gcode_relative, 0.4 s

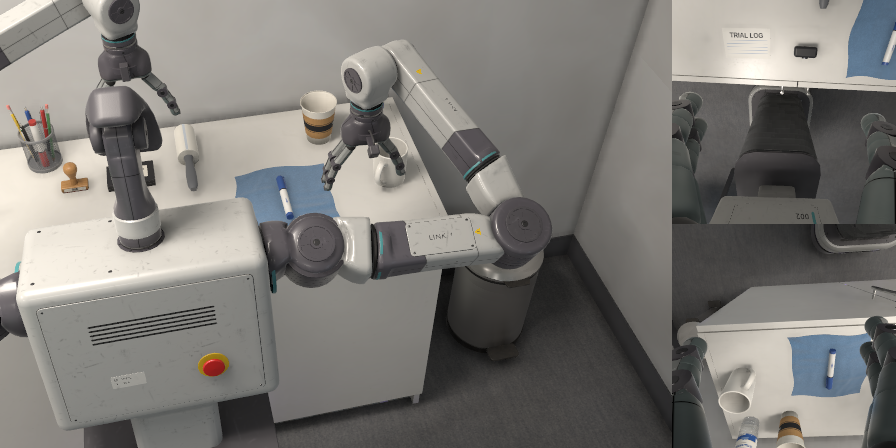R 340 -416 1053, -1 0 -100, 0 100 0, 126, tips 0 -75 146, 12 74 147, -12 74 147. L 495 -3 1153, -1 0 -100, 0 -100 0, 126, tips 0 75 145, 12 -74 147, -12 -74 147. Camera -777 -86 2104, 68 -17 -71, -23 -97 1

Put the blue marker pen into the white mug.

T1 G91 G1 X-1.1 Y-0.6 Z-32.3
T2 G91 G1 X-0.2 Y-0.7 Z-32.2
